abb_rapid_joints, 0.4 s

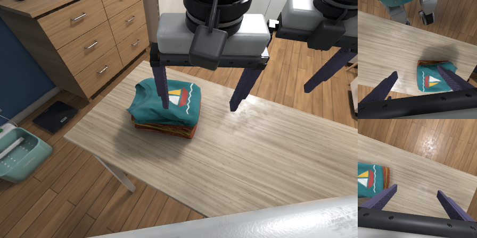R joints 103 63 -81 116 -83 103 77, 416 -291 1011, 13 -3 -99, -40 -92 -2, 128. L joints 116 1 -89 95 108 -87 83, 361 -84 1024, 13 -4 -99, 20 98 -1, 128. Torso joints 318. Base. Head -8 54. Camera 142 -10 1278, 58 -8 -81, -14 -99 0
T_ROB_R: MoveAbsJ [102.7,63.1,-80.5,116.2,-82.9,103.0,77.2], vmax, fine, tool0;
T_ROB_R: g_MoveTo 128.0;
T_ROB_L: MoveAbsJ [115.7,0.9,-89.4,94.6,108.3,-87.3,82.6], vmax, fine, tool0;
T_ROB_L: g_MoveTo 127.7;
Set_torso [318.2];
Set_base [0.0,0.0,0.0];
Set_head [-7.9,53.9];

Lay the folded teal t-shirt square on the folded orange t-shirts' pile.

T_ROB_R: MoveAbsJ [103.2,63.4,-80.5,117.0,-83.0,104.4,77.7], vmax, fine, tool0;
T_ROB_L: MoveAbsJ [116.1,0.9,-89.2,94.9,108.7,-87.9,83.2], vmax, fine, tool0;
Set_base [0.1,0.0,0.0];
